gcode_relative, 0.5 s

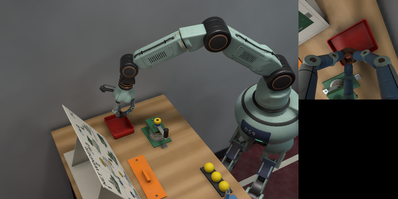R 457 -461 111, 12 -15 -98, -98 -15 -9, 20, tips 0 -19 146, 16 10 146, -14 9 145. Base. Camera 1207 342 1118, -58 -49 -65, -65 76 0

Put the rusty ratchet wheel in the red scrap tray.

G91 G1 X-3.2 Y-22.7 Z-44.7 A8.5 B5.7 C-0.9 S5.3
